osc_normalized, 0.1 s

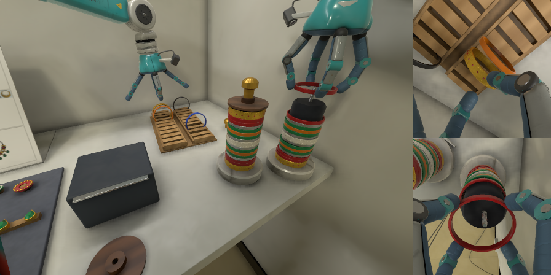R 507 56 994, 0 -1 -100, 28 -96 1, 64, tips 0 -38 123, 38 0 123, 0 39 123, -39 0 123. L 503 482 902, 8 -6 -100, -54 -84 0, 18, tips 0 16 123, 97 0 108, 0 -16 123, -96 0 109. Base. Head 34 31. Camera 151 51 1064, 70 48 -52, 56 -83 0

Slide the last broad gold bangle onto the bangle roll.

[0.005, -0.001, -0.051, 0.000, 0.000, 0.000, 0.22, 0.000, 0.000, 0.000, 0.000, 0.000, 0.000, 0.000, 0.000, 0.000, 0.000, 0.000, 0.000, 0.000, 0.000, -0.042, 0.000, 0.000, 0.000, 0.71, 0.000, 0.000, 0.000, 0.000, 0.000, 0.000, 0.000, 0.000, 0.000, 0.000, 0.000, 0.000, 0.000, 0.000, 0.000, 0.000, 0.000]
